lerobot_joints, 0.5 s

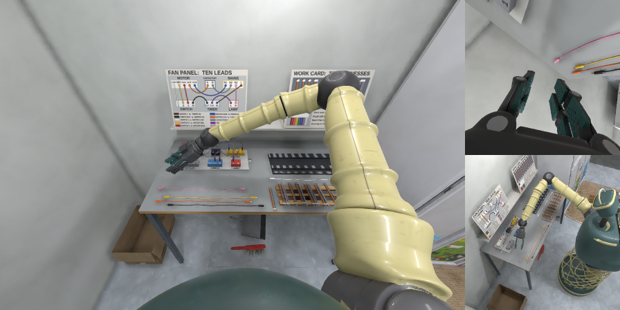R joints 113 33 52 108 -11 -17 90, 724 80 127, 8 82 -56, -98 -3 -19, 40. Torso joints 580. Base. Head -18 40. Camera 131 -27 638, 73 -24 -64, -31 -95 0
{"j1.pos": 112.7, "j2.pos": 32.9, "j3.pos": 52.1, "j4.pos": 107.7, "j5.pos": -11.4, "j6.pos": -17.4, "j7.pos": 90.4, "grip.pos": 36, "t1.pos": 580.0, "forward.pos": 0.0, "left.pos": 0.0, "turn_left.pos": 0.0, "pan.pos": -18.1, "tilt.pos": 40.0}

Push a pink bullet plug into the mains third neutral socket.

{"j1.pos": 92.3, "j2.pos": 34.6, "j3.pos": 67.2, "j4.pos": 109.4, "j5.pos": 2.5, "j6.pos": -2.4, "j7.pos": 79.9, "grip.pos": 36, "t1.pos": 588.9, "forward.pos": 0.0, "left.pos": 0.0, "turn_left.pos": 0.0, "pan.pos": -18.1, "tilt.pos": 40.0}
